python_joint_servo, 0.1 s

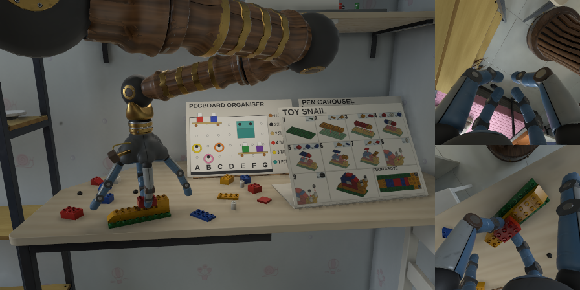R joints 50 87 -107 128 77 -79 48, 511 -163 51, 0 0 -100, 85 53 0, 25, tips 0 -22 178, 129 0 171, 0 22 178, -116 0 177. L joints 96 91 -70 140 -74 102 -44, 386 428 295, 0 0 -100, 0 -100 0, 30, tips 0 25 178, 25 0 178, 0 -25 178, -25 0 178. Torso joints 380. Camera -227 -487 374, 96 17 -23, 17 -99 -2
right.servo_j([0.867, 1.520, -1.860, 2.239, 1.345, -1.374, 0.841])
right.gripper.move(0.025)
right.move_thumb(0.000, -0.022, 0.178)
right.move_index(0.129, 0.000, 0.171)
right.move_middle(0.000, 0.022, 0.178)
right.move_ring(-0.116, 0.000, 0.177)
left.servo_j([1.667, 1.595, -1.217, 2.442, -1.286, 1.776, -0.767])
left.gripper.move(0.030)
left.move_thumb(0.000, 0.025, 0.178)
left.move_index(0.025, 0.000, 0.178)
left.move_middle(0.000, -0.025, 0.178)
left.move_ring(-0.025, 0.000, 0.178)
torso.move(0.380)

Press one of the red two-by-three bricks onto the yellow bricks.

right.servo_j([0.869, 1.515, -1.867, 2.238, 1.338, -1.371, 0.840])
right.gripper.move(0.010)
right.move_thumb(0.000, -0.001, 0.165)
right.move_index(0.130, 0.000, 0.171)
right.move_middle(0.000, -0.008, 0.159)
left.move_ring(-0.025, 0.000, 0.179)
